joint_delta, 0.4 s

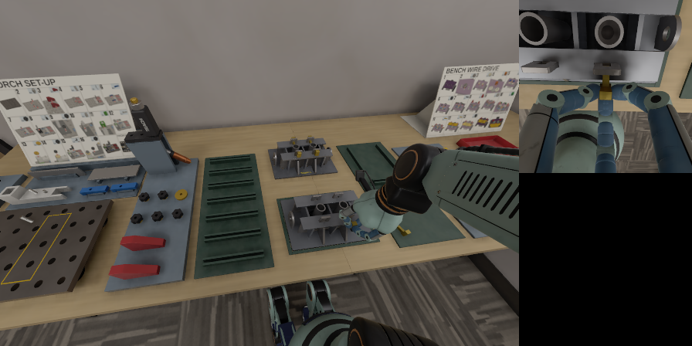R joints 24 -26 141 9 51 90, 211 -82 87, 8 0 -100, -48 -88 -4, 5, tips 0 -14 145, 11 8 145, -4 2 145. Torso joints 146. Base. Camera 60 199 536, 64 -9 -77, -14 -99 0

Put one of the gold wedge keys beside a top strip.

R491515488498496510495t500511495i486489491m511494493 B500500500
